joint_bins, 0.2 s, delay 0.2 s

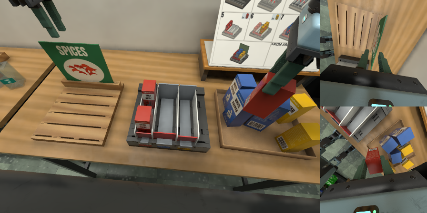R joints 147 47 -91 116 116 -99 8, 411 -202 1088, 0 -1 -100, 89 -46 1, 39. L joints 142 44 -97 76 -76 103 -58, 574 333 1090, 0 0 -100, 100 0 0, 28. Torso joints 386. Base. Camera 194 6 1279, 58 5 -81, 8 -100 0

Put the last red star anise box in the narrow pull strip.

128 106 126 116 130 133 162 77 129 128 128 127 128 128 128 65 127 128 128 128
